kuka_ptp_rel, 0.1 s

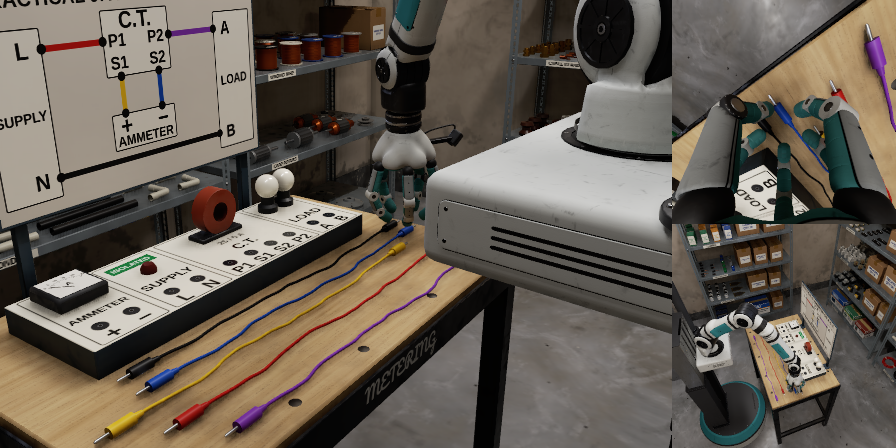R joints 29 45 104 -8 28 -119, 516 -271 847, 0 -8 -100, -12 99 -8, 50, tips 0 -33 147, 31 -10 147, 19 27 147, -19 27 147, -31 -10 147. Torso joints 739. Base. Camera -137 677 1267, 61 -71 -36, -76 -65 -1

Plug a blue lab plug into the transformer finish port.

PTP_REL {A1 -0.07, A2 0.80, A3 -0.18, A4 -0.07, A5 -0.58, A6 0.47}
GRIP(49.7)
